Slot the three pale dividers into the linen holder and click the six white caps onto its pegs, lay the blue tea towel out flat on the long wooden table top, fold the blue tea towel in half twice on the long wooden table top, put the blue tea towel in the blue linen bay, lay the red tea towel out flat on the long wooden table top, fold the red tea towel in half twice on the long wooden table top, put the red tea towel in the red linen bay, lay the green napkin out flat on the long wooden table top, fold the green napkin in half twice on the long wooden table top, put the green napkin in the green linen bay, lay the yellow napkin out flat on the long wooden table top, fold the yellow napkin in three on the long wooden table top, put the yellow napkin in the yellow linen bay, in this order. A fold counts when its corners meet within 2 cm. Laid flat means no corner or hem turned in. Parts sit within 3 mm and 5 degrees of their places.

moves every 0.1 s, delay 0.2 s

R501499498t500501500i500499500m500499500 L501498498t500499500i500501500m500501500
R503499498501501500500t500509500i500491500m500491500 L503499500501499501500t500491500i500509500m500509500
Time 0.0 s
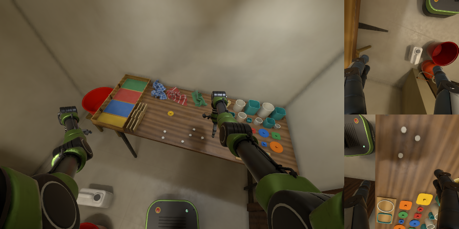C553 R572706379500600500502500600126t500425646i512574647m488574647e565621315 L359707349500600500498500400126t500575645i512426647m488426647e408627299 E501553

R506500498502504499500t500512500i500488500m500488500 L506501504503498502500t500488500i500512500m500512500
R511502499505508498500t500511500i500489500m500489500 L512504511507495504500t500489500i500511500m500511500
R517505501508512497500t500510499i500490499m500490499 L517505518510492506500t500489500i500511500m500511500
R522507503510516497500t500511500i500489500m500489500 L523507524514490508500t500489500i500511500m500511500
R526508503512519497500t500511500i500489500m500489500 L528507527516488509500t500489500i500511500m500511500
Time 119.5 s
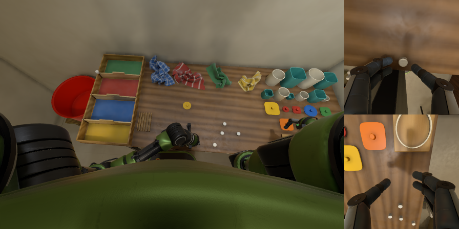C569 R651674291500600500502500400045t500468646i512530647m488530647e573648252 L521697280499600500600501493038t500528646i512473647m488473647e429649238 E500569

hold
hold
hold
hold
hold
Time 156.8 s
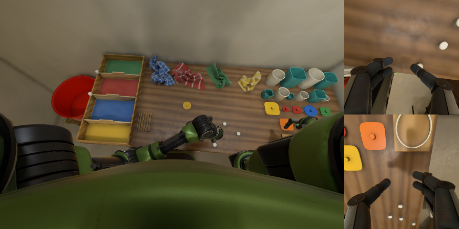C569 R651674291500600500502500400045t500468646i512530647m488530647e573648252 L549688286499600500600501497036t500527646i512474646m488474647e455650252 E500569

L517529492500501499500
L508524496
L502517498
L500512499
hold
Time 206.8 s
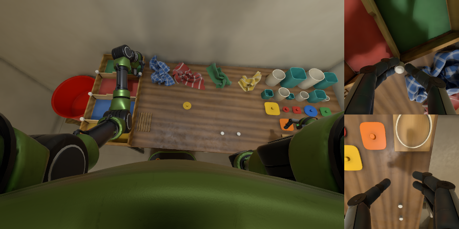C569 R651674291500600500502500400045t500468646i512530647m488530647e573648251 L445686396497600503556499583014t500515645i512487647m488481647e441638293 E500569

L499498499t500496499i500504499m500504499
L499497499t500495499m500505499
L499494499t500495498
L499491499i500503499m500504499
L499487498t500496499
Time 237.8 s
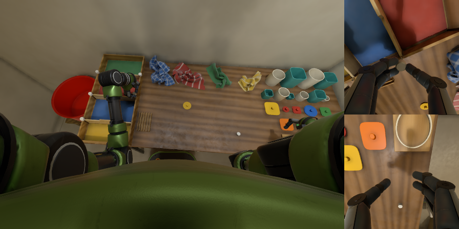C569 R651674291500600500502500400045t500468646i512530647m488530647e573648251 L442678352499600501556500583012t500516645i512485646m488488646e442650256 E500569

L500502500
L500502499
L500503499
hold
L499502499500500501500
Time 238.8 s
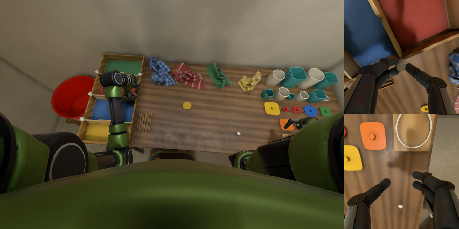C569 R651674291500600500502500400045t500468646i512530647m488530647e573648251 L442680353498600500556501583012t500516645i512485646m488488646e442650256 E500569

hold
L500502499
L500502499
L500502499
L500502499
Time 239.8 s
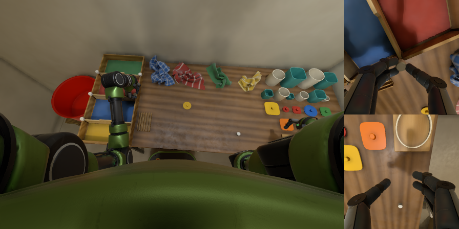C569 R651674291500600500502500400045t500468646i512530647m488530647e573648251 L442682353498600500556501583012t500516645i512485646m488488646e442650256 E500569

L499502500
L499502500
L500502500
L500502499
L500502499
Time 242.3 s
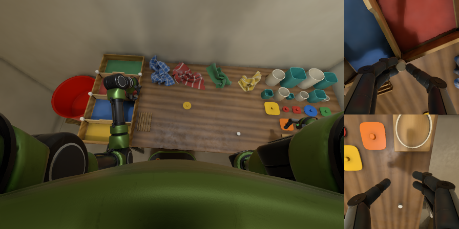C569 R651674291500600500502500400045t500468646i512530647m488530647e573648252 L442687353497600500556502583015t500517645i512483647m488487646e442650255 E500569

Lt500505500m500490500
hold
L499499499500500500500m500497500
hold
hold
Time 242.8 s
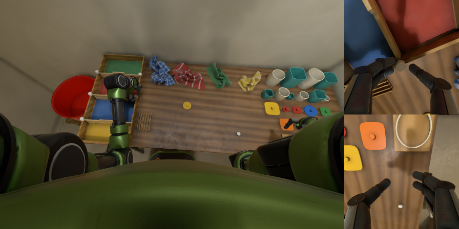C569 R651674291500600500502500400045t500468646i512530647m488530647e573648252 L442686353496600500556502583030t500524645i512478647m488476646e442650255 E500569

hold
L499498499500500499500
L499495499
L498492500500500498500
L497490500501500497500
L497490500
L497492500
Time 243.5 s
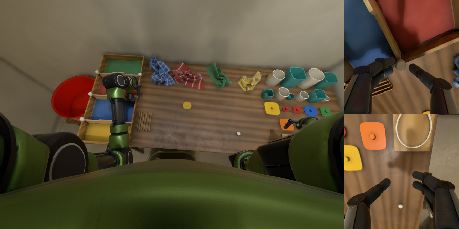C569 R651674291500600500502500400045t500468646i512530647m488530647e573648251 L442685353498600500556501583030t500524645i512477647m488476646e442650255 E500569

L498495499500500499500
L499497499500500499500
hold
hold
hold
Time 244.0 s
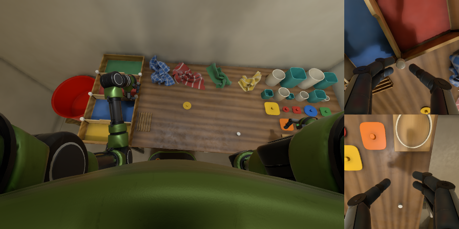C569 R651674291500600500502500400045t500468646i512530647m488530647e573648251 L442683353500600501556499583030t500524645i512477647m488476646e442650256 E500569

Lt500496500i500505500m500504500
hold
Li500505500m500504500
Lt500496501i500505500m500504501
Lt500496501i500505500m500504501
Lt500496500i500505500m500505500
Lt500494500i500505500m500506500
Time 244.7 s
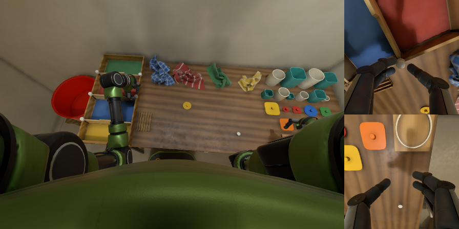C569 R651674291500600500502500400045t500468646i512530647m488530647e573648251 L442682353500600501556499583021t500519645i512483647m488481646e442650256 E500569

Lt500494500i500505500m500506500
Lt500495500i500505500m500506500
Lt500494500i500505500m500506500
Lt500494500i500506500m500506500
Lt500495500m500506500
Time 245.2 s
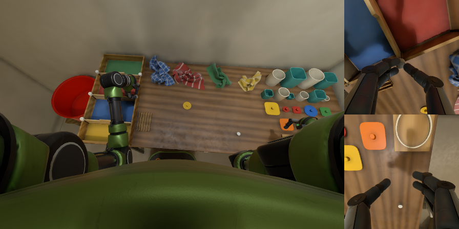C569 R651674291500600500502500400045t500468646i512530647m488530647e573648251 L442683353500600501556499583005t500512646i512490647m488488647e442650256 E500569

Lt500494497i500505498m500506498
Lt500486493i500512495m500512495
Lt500482490i500515493m500514493
Lt500478486i500519490m500518490
Lt500482489i500515492m500515492
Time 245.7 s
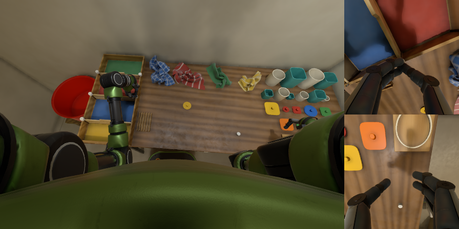C569 R651674291500600500502500400045t500468646i512530647m488530647e573648251 L442683353500600501556499583000t500504644i512496646m488496646e442650256 E500569

Lt500483490
Lt500482489i500516491m500516492
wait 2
L499500499t500483490i500515492m500514492
L499501499
L499503499
L499505499
L499507499m500514492
L500508499
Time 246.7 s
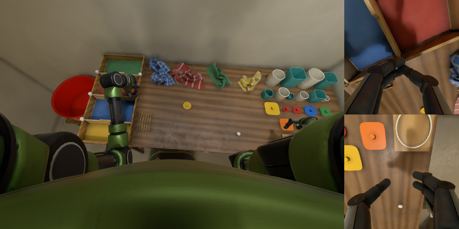C569 R651674291500600500502500400045t500468646i512530647m488530647e573648251 L441683353500600501556499583000t500501643i512499645m488498645e442650256 E500569

L499510499t500482489i500516491m500515492
L499511499
L499512499t500482489
L499513500
hold
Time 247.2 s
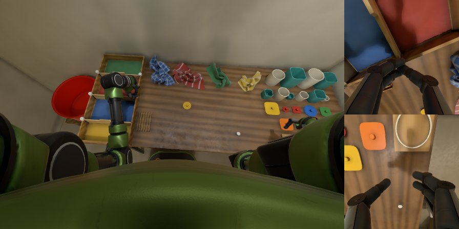C569 R651674291500600500502500400045t500468646i512530647m488530647e573648252 L441684354500600501556499583000t500501642i512499645m488499644e442650256 E500569

hold
hold
L499510499
L499507499
L499502499
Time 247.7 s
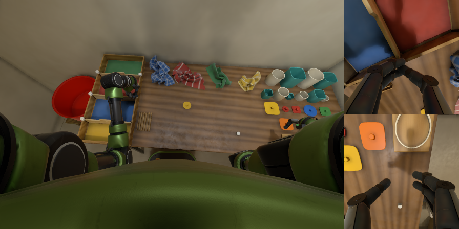C569 R651674291500600500502500400045t500468646i512530647m488530647e573648253 L441684355500600502556498583000t500500642i512499645m488498644e442650257 E500569

L499498499
L499495499
L499493499
hold
hold
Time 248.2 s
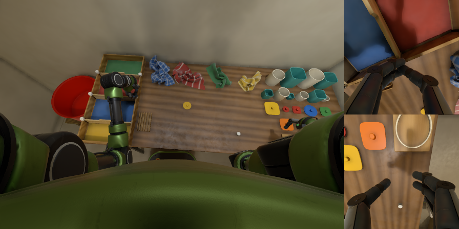C569 R651674291500600500502500400045t500468646i512530647m488530647e573648252 L441684354500600501556499583000t500500642i512499645m488498645e442650256 E500569

hold
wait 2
Lt500486491i500513493m500512493
Lt500500498i500499498m500499498
Lt500518503i500486501m500486501
Lt500522503i500480501m500481501
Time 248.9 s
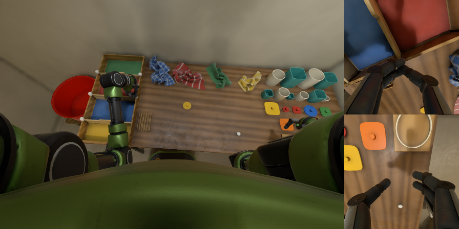C569 R651674291500600500502500400045t500468646i512530647m488530647e573648251 L441682353500600501556499583000t500500642i512499645m488498645e442650256 E500569

Lt500521503i500481502m500483502
Lt500511501m500489501
hold
hold
hold
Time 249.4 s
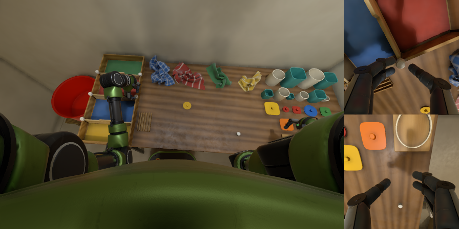C569 R651674291500600500502500400045t500468646i512530647m488530647e573648251 L441682353500600501556499583028t500523645i512478646m488479646e442650256 E500569

hold
L499502499
L500504499
L500507500
L500509500
L500509500
L499508500
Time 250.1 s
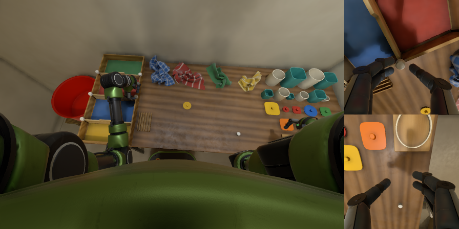C569 R651674291500600500502500400045t500468646i512530647m488530647e573648251 L442684354500600501556499583029t500524645i512477646m488478646e442650256 E500569

L499505500
hold
hold
hold
hold
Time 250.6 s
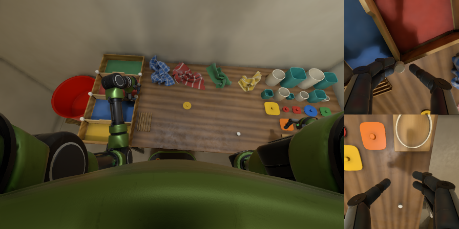C569 R651674291500600500502500400045t500468646i512530647m488530647e573648251 L442686354500600501556499583029t500524645i512477646m488478646e442650255 E500569

Lt500496500i500505500m500504500
hold
Li500505500m500504500
Lt500496500i500505500m500499500
Lt500496500i500505500m500499500
Li500505500
Lt500496500i500505500
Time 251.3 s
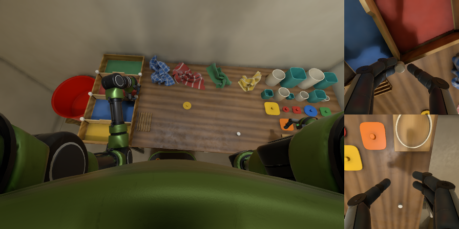C569 R651674291500600500502500400045t500468646i512530647m488530647e573648252 L442686354500600501556499583021t500520645i512483647m488480647e442650255 E500569

Lt500496500i500505500
Lt500496500i500505500
Lt500501500i500501500
Lt500499500i500502499m500502500
hold
Lt500497499m500503500
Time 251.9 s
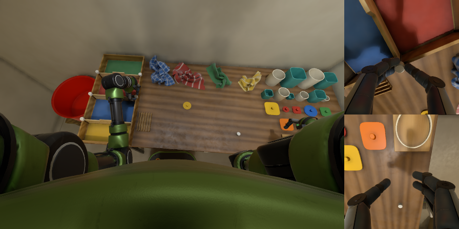C569 R651674291500600500502500400045t500468646i512530647m488530647e573648252 L442686354500600501556499583014t500515645i512488647m488479647e442650255 E500569

hold
L500500499i500502499
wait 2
L500499499
L500498499
L500497499
L500496499
L500496499
L500496499
hold
Lt500499500m500502499
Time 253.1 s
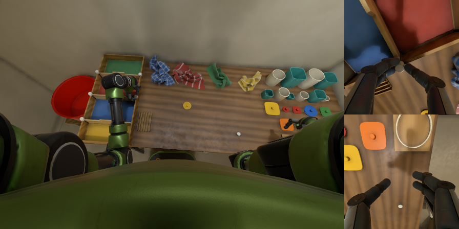C569 R651674291500600500502500400045t500468646i512530647m488530647e573648251 L442686354500600501556499583013t500514645i512488647m488480647e442650255 E500569

Li500503499
hold
Lt500499500
hold
L500498499
L499495499t500503500i500498500m500499500
L499491499t500509500i500490500m500495500
L501484498t500514500i500485500m500493500
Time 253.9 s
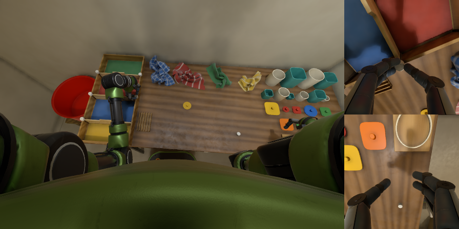C569 R651674291500600500502500400045t500468646i512530647m488530647e573648252 L442685354500600501556499583010t500513645i512489646m488481646e442650256 E500569

L505479497500502500500
L516479493500505500500
L529482489500509500500
L545489482500513500500
L557495478500517500500
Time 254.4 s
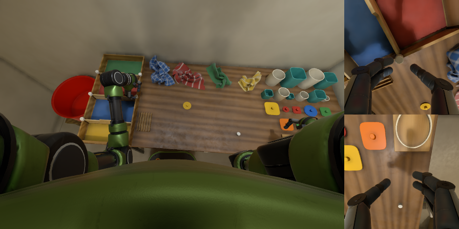C569 R651674291500600500502500400045t500468646i512530647m488530647e573648251 L444679353500600501558499581035t500527645i512475646m488475646e442650256 E500569

L563499474500519500500
L565500473500520499500
L566501473500520499500
L567502474499521499500
L569501474499521499500
